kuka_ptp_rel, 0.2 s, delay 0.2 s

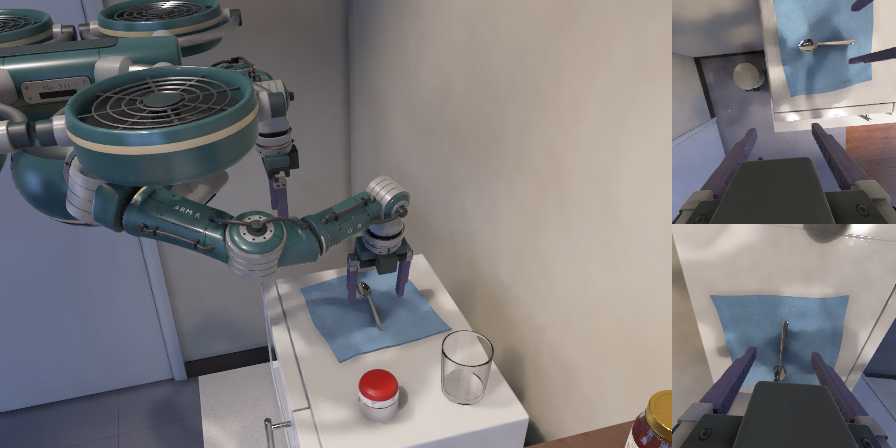R joints 70 35 -65 63 80 -89 113, 432 -206 68, 0 20 -98, -100 -1 0, 80. L joints 91 -2 -79 86 90 -101 88, 291 -52 171, 0 0 -100, 0 -100 0, 80. Torso joints 909. Camera 171 -1022 761, 19 82 -53, 97 -25 -3

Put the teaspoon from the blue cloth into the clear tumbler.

R: PTP_REL {A1 -1.42, A2 -1.54, A3 -0.17, A4 -3.60, A5 -0.64, A6 2.05, A7 -2.26}
R: GRIP(26.0)
